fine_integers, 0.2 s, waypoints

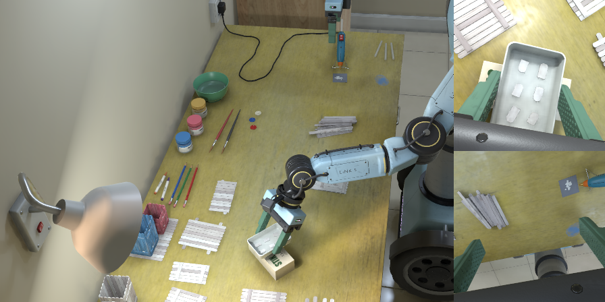R 421 14 277, 0 0 -100, 0 -100 0, 110. L 495 703 84, 34 37 -87, 73 -68 0, 64. Camera 240 1619 1312, 25 -68 -69, -96 -25 -10
42148,1441,27677,-31416,0,-2,11000,49472,70342,8401,-26132,-11355,-7006,6408

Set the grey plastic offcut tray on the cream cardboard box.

42146,1443,27675,-31416,-1,-1,11000,49471,70343,7501,-26131,-11350,-7002,6031
